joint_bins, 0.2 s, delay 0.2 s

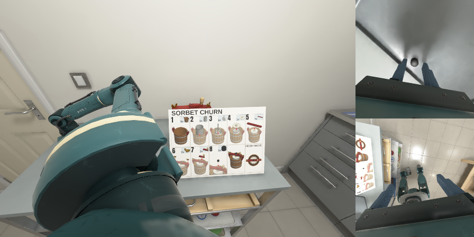R joints 111 31 -66 107 -60 115 -93, 337 -104 376, 0 0 -100, 0 -100 0, 110. L joints 106 77 97 84 -96 -68 -57, -157 648 34, 0 0 -100, 97 23 0, 40. Torso joints 457. Base. Head 62 35. Camera 71 78 513, 39 73 -57, 88 -47 0

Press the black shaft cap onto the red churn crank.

128 128 128 128 128 128 128 255 129 129 129 127 128 130 128 92 128 128 128 128 128 128
